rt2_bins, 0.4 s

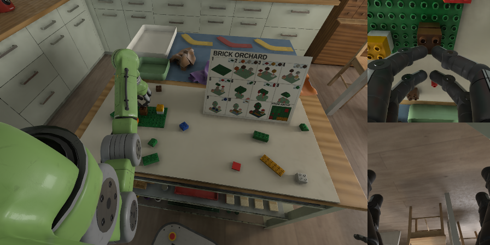R 306 -527 824, 3 -21 -98, 99 12 0, 126, tips 18 -74 147, 18 74 147, -18 74 147, -18 -74 147. L 546 440 943, 20 7 -98, -32 95 0, 4, tips 19 10 146, 18 -9 147, -18 -9 147, -18 9 147. Base. Head 24 52. Camera 101 30 1513, 56 25 -79, 40 -92 0

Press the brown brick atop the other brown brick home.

0 128 128 128 128 128 128 0 128 128 128 128 128 128 128 128 128 128 128 128 128 128 127 128 128 128 255 128 124 127 128 134 126 128 135 125 128 121 125 128 128 128 128 128
